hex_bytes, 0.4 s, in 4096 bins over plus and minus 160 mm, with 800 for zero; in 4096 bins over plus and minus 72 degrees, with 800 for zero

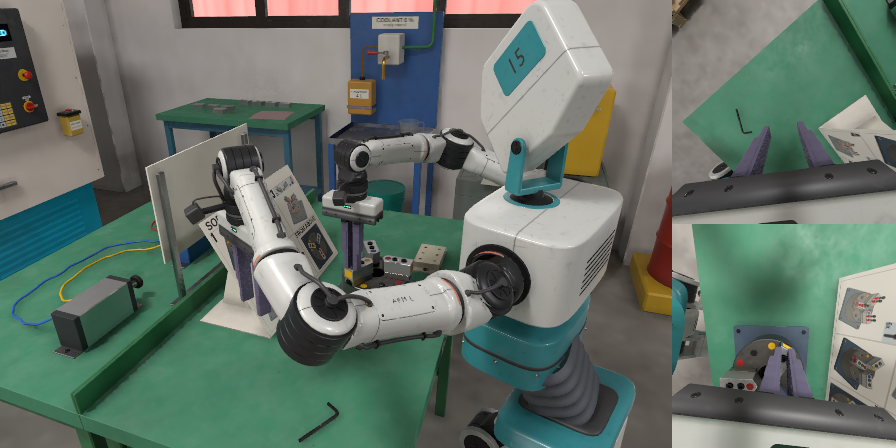R 27 562 981, 0 100 -1, -88 0 48, 10. L -158 498 741, 0 100 0, -63 0 78, 50. Base. Camera 697, -1 42 91, 100 2 0

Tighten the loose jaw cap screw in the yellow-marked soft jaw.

7E38488008017F9D3EFF38008008008008008009CB800800800
